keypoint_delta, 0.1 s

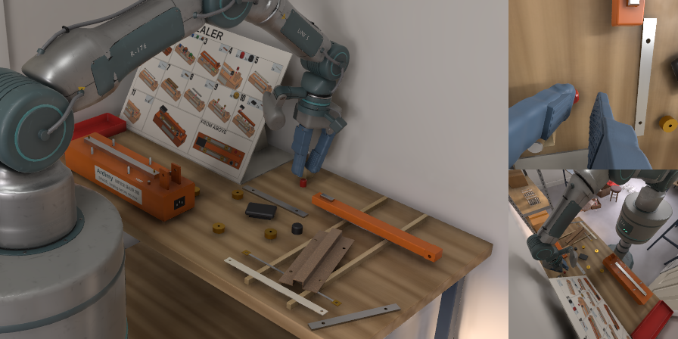R 129 845 1596, -15 99 -8, -86 -17 -47, 21. Base. Camera 895, 2 47 88, 100 -4 0

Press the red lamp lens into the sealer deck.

R506514503502501502502501502 B500500500
